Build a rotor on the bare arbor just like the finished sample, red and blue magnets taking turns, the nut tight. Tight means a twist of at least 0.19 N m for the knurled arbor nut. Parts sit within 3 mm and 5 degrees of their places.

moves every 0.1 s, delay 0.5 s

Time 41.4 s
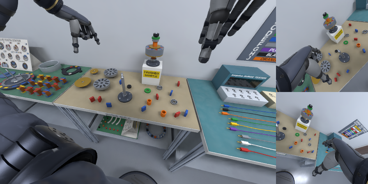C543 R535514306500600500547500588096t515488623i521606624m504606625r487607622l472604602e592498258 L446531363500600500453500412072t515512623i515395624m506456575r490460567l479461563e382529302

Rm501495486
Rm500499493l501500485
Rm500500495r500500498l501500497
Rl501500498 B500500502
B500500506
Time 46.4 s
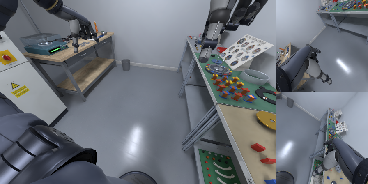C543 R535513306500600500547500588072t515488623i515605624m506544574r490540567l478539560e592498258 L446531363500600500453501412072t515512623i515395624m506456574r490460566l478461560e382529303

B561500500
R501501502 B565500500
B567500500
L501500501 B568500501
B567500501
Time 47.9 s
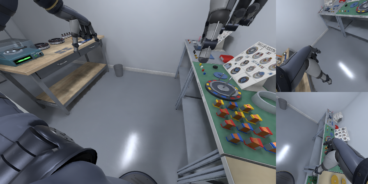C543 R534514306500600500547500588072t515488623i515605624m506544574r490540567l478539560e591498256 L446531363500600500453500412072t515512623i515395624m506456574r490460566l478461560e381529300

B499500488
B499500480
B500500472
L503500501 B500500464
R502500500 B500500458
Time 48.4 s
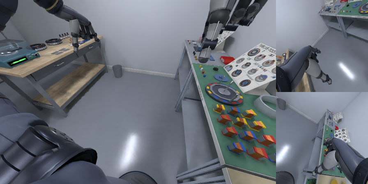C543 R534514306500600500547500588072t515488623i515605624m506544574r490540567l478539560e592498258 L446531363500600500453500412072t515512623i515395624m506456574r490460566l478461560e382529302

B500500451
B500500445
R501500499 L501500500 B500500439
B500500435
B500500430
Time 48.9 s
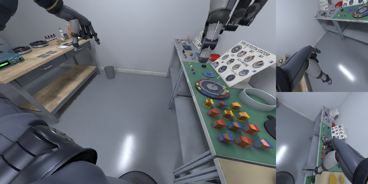C543 R534514306500600500547500588072t515488623i515605624m506544574r490540567l478539560e592498260 L446531363500600500453500412072t515512623i515395624m506456574r490460566l478461560e381529300

B500500426
L501499499 B500500422
B500500420
B500500419
B500500418
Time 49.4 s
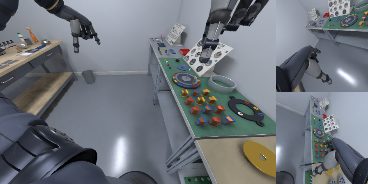C543 R535514306500600500547500588072t515488623i515605624m506544574r490540567l478539560e591498261 L446531363500600500453500412072t515512623i515395624m506456574r490460566l478461560e380529299

B500500417
B500500418
B500500420
B500500422
B500500424
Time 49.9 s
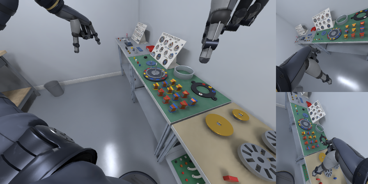C543 R535514306500600500547500588072t515488623i515605624m506544574r490540567l478539560e591498261 L447531363500600500453500412072t515512623i515395624m506456574r490460566l478461560e380528299

B500500428
B500500432
B500500437
B500500443
L499500499 B500500449
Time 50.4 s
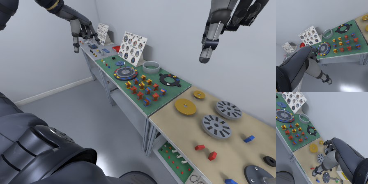C543 R535514306500600500547500588072t515488623i515605624m506544574r490540567l478539560e591498261 L447531363500600500453500412072t515512623i515395624m506456574r490460566l478461560e380528299

B500500456
B500500463
L499500500 B500500470
B500500477
R499500500 B500500485
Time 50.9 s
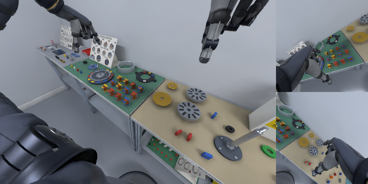C543 R535514306500600500547500588072t515488623i515605624m506544574r490540567l478539560e591498260 L446531363500600500453500412072t515512623i515395624m506456574r490460566l478461560e381528300

L498500499 B500500493
hold
hold
hold
hold
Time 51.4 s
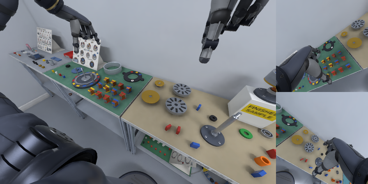C543 R535514306500600500547500588072t515488623i515605624m506544574r490540567l478539560e592498259 L446531363500600500453500412072t515512623i515395624m506456574r490460566l478461560e382529302

hold
L500500500
L499501500
L498503500499499498500
L498506501499499497500e497508499
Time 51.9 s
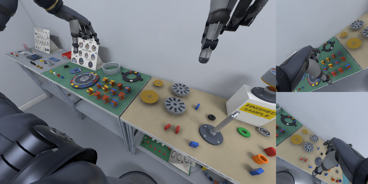C543 R535514306500600500547500588072t515488623i515605624m506544574r490540567l478539560e592498258 L446531363500600500453500412072t515512623i515395624m506456574r490460566l478461560e382529302

L498508501499499496500e497508498
L498509501498499496500e496512499
L499511501498499495500e497514501
L501514502497499494500e497516501
L504515503497499493500e498519503
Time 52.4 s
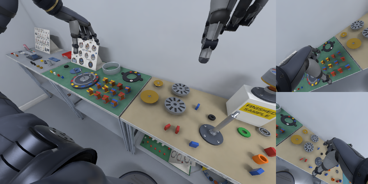C543 R535514306500600500547500588072t515488623i515605624m506544574r490540567l478539560e592498258 L445532363502600499454500411072t515512623i515395624m506456574r490460566l478461560e382530303

L507516502497500492500e499519504
L511517502496502492500e500520506
L517517501496503492500e503521511
L522516501496503493500e506521511
Re501500500 L527515500497504493500e508519514
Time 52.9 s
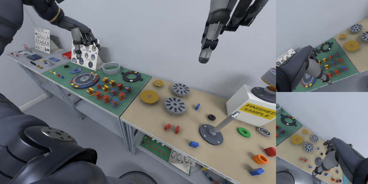C543 R535514306500600500547500588072t515488623i515605624m506544574r490540567l478539560e592498258 L446538364512599495455501411072t515512623i515395624m506456574r490460566l478461560e380537303

Re500501500 L532513498497506493500e511518517
L536510496497507493500e513516520
L540507494498508495500e515511521
L542506491498509496500e517507522
L543503489499509497500e517502521
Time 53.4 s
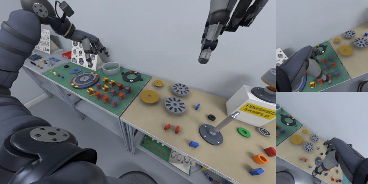C543 R535514306500600500547500588072t515488623i515605624m506544574r490540567l478539560e592498258 L455548364526596487452501412072t515512623i515395624m506456574r490460566l478461560e381549307

L543501486500509498500e519497521
L542500484500510499500e519493520
L540500483501509500500e519492519
L537499482502508501500e519490518
Re500500500 L533499482502508502500e519486515
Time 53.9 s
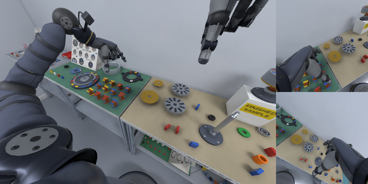C543 R535514306500600500547500588072t515488623i515605624m506544574r490540567l478539560e592497258 L476552360532592478439503421072t515512623i515395624m506456574r490460566l478461560e389556318

L529499482502508503500e517483512
L525499483502506503500e516485511
L521500485503505503500e515486509
L517501487503505503500e512484506
L513501489503504503500e509486504
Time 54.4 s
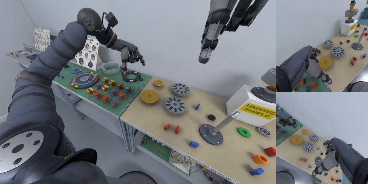C543 R535514306500600500547500588072t515488623i515605624m506544574r490540567l478539560e592498258 L498552351527593475427503432072t515512623i515395624m506456574r490460566l478461560e400553329

L511500491502502503500e507487503
L508500493501501502500e506490502
L505500495501501501500e503494501
L502500497501501501500
L501500499
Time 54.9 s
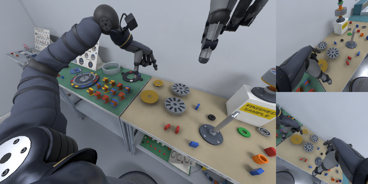C543 R535514306500600500547500588072t515488623i515605624m506544574r490540567l478539560e592498258 L509552343518596477419501441072t515512623i515395624m506456574r490460566l478461560e408544334

hold
L500500500
hold
hold
R500500500500500501500
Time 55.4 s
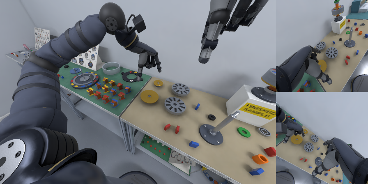C543 R535514306500600500547500588072t515488623i515605624m506544574r490540567l478539560e592498258 L512552340515597479418500443072t515512623i515395624m506456574r490460566l478461560e411539335

R501502500499499502500
R502503499498498504500e506502496
R503505499498498506500e510502493
R503506499497498508500e513503492
R503507498496497511500e515505491
R503508497496497513500e519508488
R503508496496497516500e521509486
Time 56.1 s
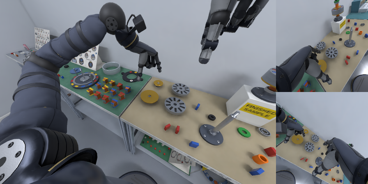C543 R535514306498600499546502589072t515488623i515605624m506544574r490540567l478539560e593498258 L512552340515597479418500443072t515512623i515395624m506456574r490460566l478461560e412539335

R503507495495497519500e523511483
R504505494495497521500e525513481
R503503493495497524500e526515479
R503500492495499527500e527516475
R505496492495501530500e527519472
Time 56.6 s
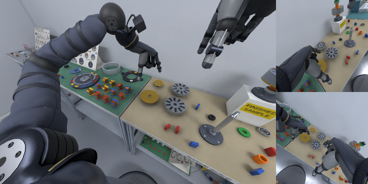C543 R535518305479597492540516590072t515488623i515605624m506544574r490540567l478539560e600501253 L512552340515597479418500443072t515512623i515395624m506456574r490460566l478461560e412539335

R507490493496502533500e526522469
R511484494496504536500e525524466
R517478497496507539500e524526463
R524474500497511541500e521527460
R534470502497514543500e518529456
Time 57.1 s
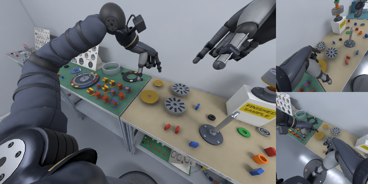C543 R535519301439577483524539589072t515488623i515605624m506544574r490540567l478539560e614508242 L512552340515597479418500443072t515512623i515395624m506456574r490460566l478461560e412539335

R547469505497517545500e515531454
R562471507497520546500e511532452
R577477508497524546500e506532450
R591487506496528547500e501534449
R603500502494530548500e496533448
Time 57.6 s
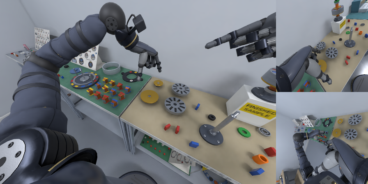C543 R543506299402516491501553585072t515488623i515605624m506544574r490540567l478539560e627521223 L512552340515597479418500443072t515512623i515395624m506456574r490460566l478461560e412539335

R614515496492532549500e491531449
R620529488491533550500e487527453
R620542479490533552500e485523460
R616550473490531555500e486517468
R607555468492529558500e489512480
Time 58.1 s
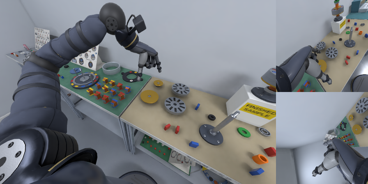C543 R585491304431436534491554584072t515488623i515605624m506544574r490540567l478539560e631538197 L512552340515597479418500443072t515512623i515395624m506456574r490460566l478461560e411539335

R594557466495526559500e493508489
R577555466499524559500e497504497
R560551468502522558500e501500503
R543546471504520556500e503497507
R527540474505519554500e505495508
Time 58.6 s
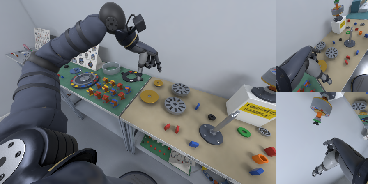C543 R654511295539428558485557581072t515488623i515605624m506544574r490540567l478539560e624552174 L512552340515597479418500443072t515512623i515395624m506456574r490460566l478461560e412539336

R513534477505518552500e505493509
R502528479505517549500e505492509
R493521481505516547500e505492509
R486515483503514544500
R482508484502512541500
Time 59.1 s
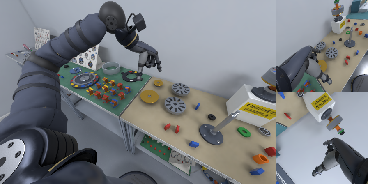C543 R691543275596511527471529591072t515488623i515605624m506544574r490540567l478539560e623553171 L512552340515597479418500443072t515512623i515395624m506456574r490460566l478461560e412539336

R481503484501511537500
R481498485500509534500e502492507
R482494485500507530500e502492506
R483491485499506526500e501493506
R485491486498505523500
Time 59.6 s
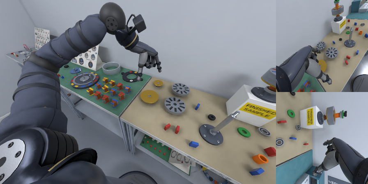C543 R687559264556583508487500599072t515488623i515605624m506544574r490540567l478539560e626550176 L512552340515597479418500443072t515512623i515395624m506456574r490460566l478461560e412539336

R487490488499504520500
R490491489499503516500
R492491490499502512500e500495503
R493492492499501510500e499493501
R495494495499501507500e498492500
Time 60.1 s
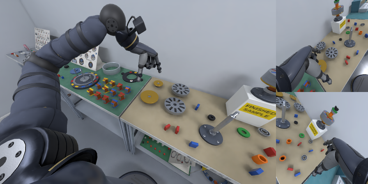C543 R675558255502600503504496600072t515488623i515605624m506544574r490540567l478539560e627547179 L512553340515597479418500443072t515512623i515395624m506456574r490460566l478461560e411540336

Re498492498
R500499499500500501500
hold
hold
hold
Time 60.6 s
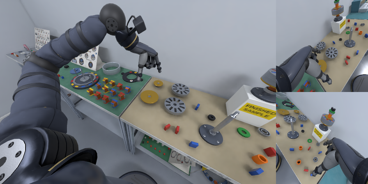C543 R669553250476597502509500600072t515488623i515605624m506544574r490540567l478539560e627545181 L512553340515597479418500443072t515512623i515395624m506456574r490460566l478461560e411540335

R508506508500506501500t500504501i500491501
R517514518500512503500t500512501i500483501
R523524530501517505500t500511501i500484501
R525531539502520506500t500513500i500494500e505499516
R521535544502520506500t500502500i500497500e506501519
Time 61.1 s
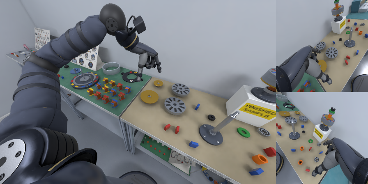C543 R668553249474597502509500600072t515488623i515605624m506544574r490540567l478539560e627542180 L512553340515597479418500443072t515512623i515395624m506456574r490460566l478461560e411540335

R515536547503518505500t500509501i500489500m500500499r500501498l501500498
R508537547504517505500t500504500i500497500m500500501r500500499l501500499
R502539546504515505500t500509500i500493500m500499500r500500499
R496541545504513505500t500502499i500504500m500500501r500500501l500500501
R492543545504512505500
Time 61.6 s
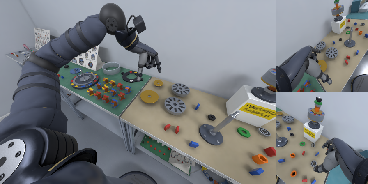C543 R678564264468594511535501594050t515502624i515589625m506544574r490540567l478539560e629540186 L512552340515597479418500443072t515512623i515395624m506456574r490460566l478461560e411539335

R488544543505510505500
R485545539505509504500t500499500
R485545532504508503500
R486542525503506503500
R491533515503504502500
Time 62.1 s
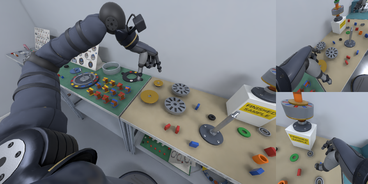C543 R680585290463589526560501580039t515509624i515583625m506543574r490540566l479539559e632541197 L512552340515597479418500443072t515512623i515395624m506456574r490460566l478461560e412539336

R496522507502503501500
R498511501
hold
hold
hold
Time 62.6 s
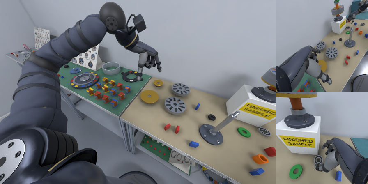C543 R673608308461585537570501572042t515508624i515586625m506544575r490540566l479539560e633547207 L512552340515597479418500443072t515512623i515395624m506456574r490460566l478461560e412539335

R500506501
R500512502
R500517501
R500519501
R500517500
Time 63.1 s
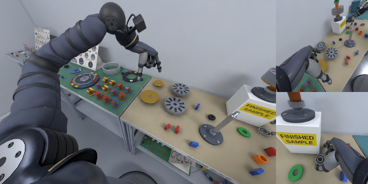C543 R673613309462584538571501570042t515508624i515586625m506544575r490540566l479539560e634549208 L512552340515597479418500443072t515512623i515395624m506456574r490460566l478461560e412539336

R500514500
R500510500
R500506500
R500502500
hold
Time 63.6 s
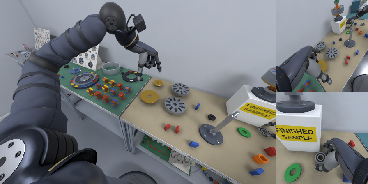C543 R673620309462584538571501570042t515508624i515586625m506544575r490540566l479539560e634552210 L512552340515597479418500443072t515512623i515395624m506456574r490460566l478461560e412539335

hold
hold
hold
hold
R500500499
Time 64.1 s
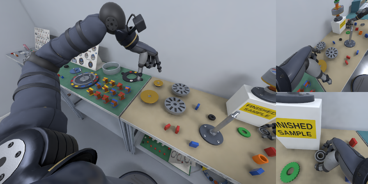C543 R673624309462584538571500570042t515508624i515586625m506544575r490540566l479539560e634555212 L512552340515597479418500443072t515512623i515395624m506456574r490460566l478461560e412539335

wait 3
Rt500509500i500491500
R501500500t500513500i500487500
Ri500488500
Rt500508500i500495500
Rt500498500i500499500
Rt500505499i500492499m500500498r500500499l500500499
Rt501512498i501485497m500500497r500500497l501500497
Rt501517497i502481496m500500497
Ri502483496m500500497r500500497
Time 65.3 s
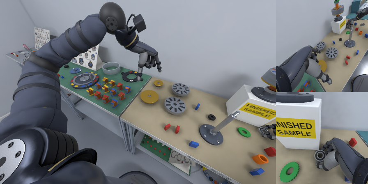C543 R673624309462584538571500570028t515517624i515575625m506544575r490540566l479539560e634555211 L512552340515597479418500443072t515512623i515395624m506456574r490460566l478461560e412539335

R499497499t501520497i502481496m500500497r500500497l501500497
R499488498m500500497
R500476497m500500497r500500497
R498462490t502519496m500500497r500500497l500500498
R494452482t502518496m500500497l500500498
R489449475t501517497i502483496m500500497r500501497l500501498
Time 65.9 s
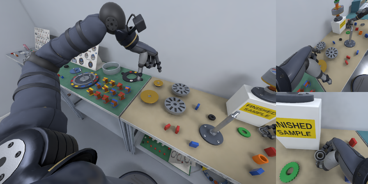C543 R673624309462584538571501570026t515517624i515573625m506544571r490540563l479539557e634555211 L512552340515597479418500443072t515512623i515395624m506456574r490460566l478461560e412539335

R483450472500499500500t501516497m500500497l500501498
R476453474500497501500
R469455478500494501500i503484497m500501498r500501499l500501499
R461459484500492501500
R454462489500490501500
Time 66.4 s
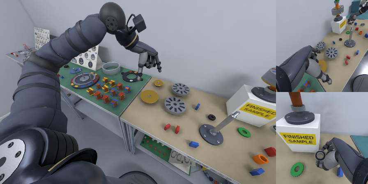C543 R671606303462584539571500570025t515518624i515573625m506544566r490540559l479539553e633549203 L512552340515597479418500443072t515512623i515395624m506456574r490460566l478461560e411539335

R450467496500488500500i502483496r499501499l500501499
R447472503500486500500
R445478510499484501500
R444483515499483501500e504487515
R443487520500482500500t501517497i502482496r500501500e505481519
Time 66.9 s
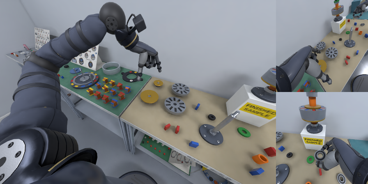C543 R654582292458584536565500576026t515518624i516573626m506545563r490541557l478541551e628548183 L512552340515597479418500443072t515512623i515395624m506456574r490460566l478461560e411539336

R444490522500481500500
R447495524500479500500
R453500525500479501500
R465502521500481501500
R478503515501484501500
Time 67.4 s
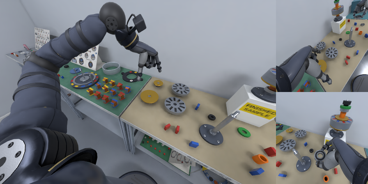C543 R625570295451584522542500591026t515518624i516573625m506545563r490542556l478542551e628546183 L512552340515597479418500443072t515512623i515395624m506456574r490460566l478461560e411539336

R490502507501490501500
hold
R500499499
hold
hold
